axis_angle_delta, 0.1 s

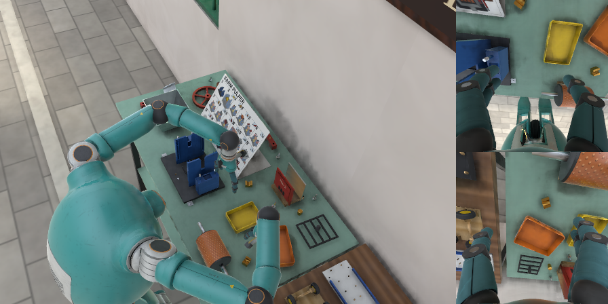R 401 -336 173, 1 0 -100, 0 100 0, 126, tips 0 -75 146, 12 74 147, -12 74 147. L 483 -27 208, 0 1 -100, -15 -99 -1, 106, tips 0 62 147, 12 -61 148, -12 -61 148. Base. Camera -172 -766 1581, 42 47 -77, 78 -63 4

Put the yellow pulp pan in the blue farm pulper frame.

right position: 0.0 0.0 0.0; rotation: 0.98 0.16 0.08 0.1; thumb: 0.0 0.0 0.0; middle: 0.0 0.0 0.0
left position: 0.0 -5.0 -4.3; rotation: -0.29 -0.17 -0.94 2.1; gripper: 11.6; thumb: 0.0 0.6 -0.1; index: 0.0 -0.4 -0.1; middle: 0.0 -0.4 -0.1
base: 0.0 0.0 0.0
